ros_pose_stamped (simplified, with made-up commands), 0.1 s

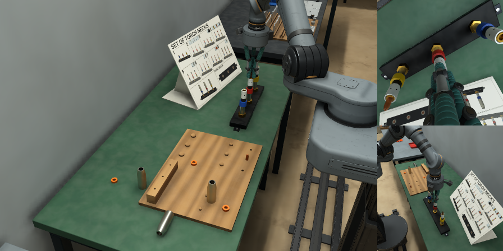R 429 -402 159, 0 0 -100, -20 98 0, 9. Base. Camera 168 997 892, 29 -76 -58, -93 -36 0
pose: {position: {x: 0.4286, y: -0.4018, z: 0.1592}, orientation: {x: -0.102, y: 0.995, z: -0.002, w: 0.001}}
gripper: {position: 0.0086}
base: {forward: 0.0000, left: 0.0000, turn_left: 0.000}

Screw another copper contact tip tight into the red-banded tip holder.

pose: {position: {x: 0.4286, y: -0.4017, z: 0.1592}, orientation: {x: 0.150, y: 0.989, z: -0.003, w: -0.003}}
gripper: {position: 0.0000}
base: {forward: 0.0000, left: 0.0001, turn_left: 0.000}
